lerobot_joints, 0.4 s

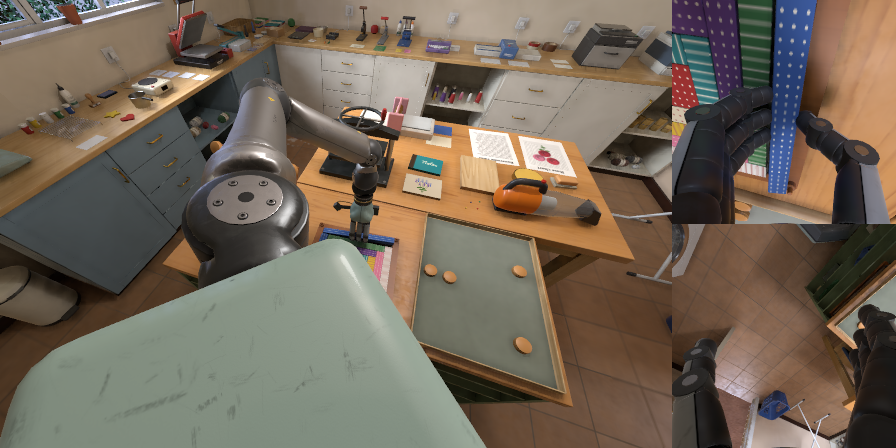R joints -3 135 20 123 -72 44 50, 390 -358 443, 0 0 -100, 0 100 0, 126, tips 0 -75 145, 23 74 147, 0 74 147, -23 74 147. L joints 83 78 -116 96 -59 6 -22, 381 472 37, -8 -17 -98, 63 76 -18, 21, tips 0 20 145, 23 -18 146, 0 -18 147, -23 -18 147. Torso joints 866. Base. Head 64 52. Camera 85 68 727, 27 55 -79, 90 -44 0
{"right_j1.pos": -3.1, "right_j2.pos": 134.7, "right_j3.pos": 20.2, "right_j4.pos": 123.2, "right_j5.pos": -72.1, "right_j6.pos": 44.0, "right_j7.pos": 50.1, "right_grip.pos": 100, "right_thumb_x.pos": 0.0, "right_thumb_y.pos": -75.3, "right_thumb_z.pos": 145.1, "right_index_x.pos": 23.0, "right_index_y.pos": 73.6, "right_index_z.pos": 146.7, "right_middle_x.pos": 0.0, "right_middle_y.pos": 73.6, "right_middle_z.pos": 146.7, "right_ring_x.pos": -23.0, "right_ring_y.pos": 73.6, "right_ring_z.pos": 146.7, "left_j1.pos": 83.0, "left_j2.pos": 77.7, "left_j3.pos": -115.7, "left_j4.pos": 95.9, "left_j5.pos": -59.0, "left_j6.pos": 6.0, "left_j7.pos": -22.3, "left_grip.pos": 16, "left_thumb_x.pos": 0.0, "left_thumb_y.pos": 20.1, "left_thumb_z.pos": 144.7, "left_index_x.pos": 23.0, "left_index_y.pos": -18.3, "left_index_z.pos": 146.3, "left_middle_x.pos": 0.0, "left_middle_y.pos": -18.3, "left_middle_z.pos": 146.6, "left_ring_x.pos": -23.0, "left_ring_y.pos": -18.4, "left_ring_z.pos": 146.7, "t1.pos": 865.9, "forward.pos": 0.0, "left.pos": 0.0, "turn_left.pos": 0.0, "pan.pos": 63.8, "tilt.pos": 51.9}

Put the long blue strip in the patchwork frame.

{"right_j1.pos": -3.1, "right_j2.pos": 134.7, "right_j3.pos": 20.3, "right_j4.pos": 123.2, "right_j5.pos": -72.1, "right_j6.pos": 44.1, "right_j7.pos": 50.1, "right_grip.pos": 100, "right_thumb_x.pos": 0.0, "right_thumb_y.pos": -75.3, "right_thumb_z.pos": 145.1, "right_index_x.pos": 23.0, "right_index_y.pos": 73.6, "right_index_z.pos": 146.8, "right_middle_x.pos": 0.0, "right_middle_y.pos": 73.6, "right_middle_z.pos": 146.8, "right_ring_x.pos": -23.0, "right_ring_y.pos": 73.6, "right_ring_z.pos": 146.8, "left_j1.pos": 83.0, "left_j2.pos": 78.3, "left_j3.pos": -115.8, "left_j4.pos": 96.4, "left_j5.pos": -59.1, "left_j6.pos": 5.3, "left_j7.pos": -23.5, "left_grip.pos": 5, "left_thumb_x.pos": 0.0, "left_thumb_y.pos": 9.9, "left_thumb_z.pos": 141.1, "left_index_x.pos": 23.0, "left_index_y.pos": -12.9, "left_index_z.pos": 144.9, "left_middle_x.pos": 0.0, "left_middle_y.pos": -11.9, "left_middle_z.pos": 144.7, "left_ring_x.pos": -23.0, "left_ring_y.pos": -12.3, "left_ring_z.pos": 145.2, "t1.pos": 865.8, "forward.pos": 0.0, "left.pos": 0.0, "turn_left.pos": 0.0, "pan.pos": 63.7, "tilt.pos": 51.9}
